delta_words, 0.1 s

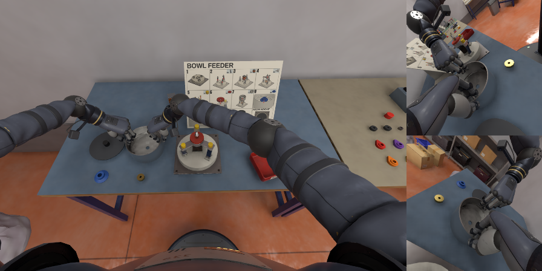R -182 617 409, 0 100 0, -100 0 -2, 0, tips 15 38 124, 22 51 126, 7 52 125, -10 43 56, -22 42 51. L -328 617 404, 0 100 0, -100 0 -3, 0, tips 15 -42 123, 24 -56 125, 6 -57 124, -11 -43 56, -22 -42 51. Base. Head 0 55. Camera 680, 0 82 57, 100 0 0

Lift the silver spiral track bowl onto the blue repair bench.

R right 0 tipaway 0t501506498i500497499m500498499r500500500l500500500 L right 0 tipaway 0t500496498i499503499m500502499r500500500l501500500 B500500500
